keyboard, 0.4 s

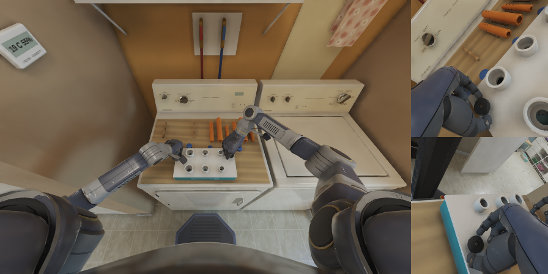R 132 632 329, 0 100 0, -73 0 -68, 20, tips 15 22 124, 15 71 125, 7 43 73, -10 42 63, -22 39 58. L -136 634 328, 0 100 0, -31 0 -95, 18, tips 15 -24 124, 15 -70 125, 7 -44 67, -10 -42 59, -22 -41 53. Base. Head 0 55. Camera 1627, 0 82 57, 100 0 0

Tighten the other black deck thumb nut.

R> r1 w1 q8 x7 thumb 0 3 0 index 0 -5 0 ring 0 -1 1 L> q8 x6 thumb 0 -3 0 index 0 4 0 middle 0 1 4 ring 0 1 3 little 1 1 3
